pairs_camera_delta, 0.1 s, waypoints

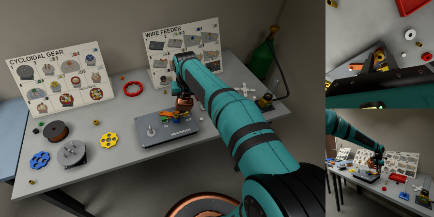R 99 -27 880, 6 64 76, 100 -4 -5, 32. Camera 734, -6 -64 -76

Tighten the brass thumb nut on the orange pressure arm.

position x=+0 y=+0 z=+1 rotation rx=-0.1 ry=+0.3 rz=+0.8
